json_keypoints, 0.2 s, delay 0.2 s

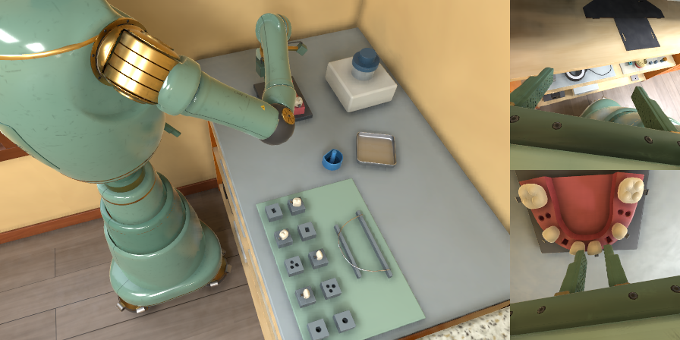R 447 -205 962, 0 0 -100, -39 -92 0, 25. L 267 32 804, 32 -69 -65, -86 -50 11, 110. Base. Camera -229 -713 1787, 42 36 -83, 64 -77 -1
{"right": {"points": [446.5, -205.2, 1082.0, 455.4, -184.4, 962.0, 437.9, -226.4, 962.0]}, "left": {"points": [228.5, 114.7, 881.6, 211.6, -0.6, 810.7, 322.9, 65.0, 796.5]}, "base": [0.0, 0.0, 0.000]}

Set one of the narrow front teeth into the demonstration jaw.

{"right": {"points": [438.4, -214.7, 1097.1, 448.2, -192.0, 977.1, 428.8, -237.5, 977.2]}}
